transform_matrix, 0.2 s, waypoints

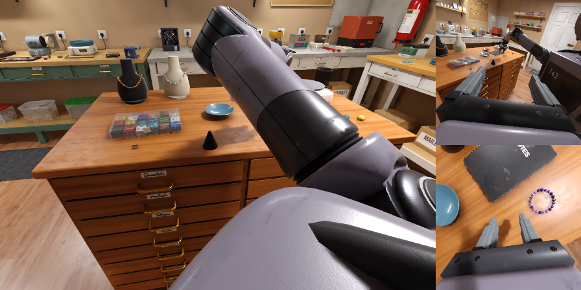R 363 -721 71, 19 -39 -90, -92 -40 -2, 46. L 422 118 272, -16 -99 -7, -99 16 -2, 94. Camera 110 -72 369, 49 -68 -55, -81 -59 0
right matrix: 0.350 -0.918 0.185 0.363 -0.831 -0.395 -0.392 -0.721 0.434 -0.017 -0.901 0.071; gripper: 0.046
left matrix: -0.027 -0.988 -0.155 0.422 -0.066 0.157 -0.985 0.118 0.997 -0.016 -0.069 0.272; gripper: 0.094

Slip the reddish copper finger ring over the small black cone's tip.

right matrix: 0.190 -0.977 0.101 0.319 -0.884 -0.215 -0.415 -0.722 0.427 -0.010 -0.904 0.060
left matrix: -0.027 -0.988 -0.155 0.422 -0.066 0.156 -0.985 0.118 0.997 -0.016 -0.070 0.272
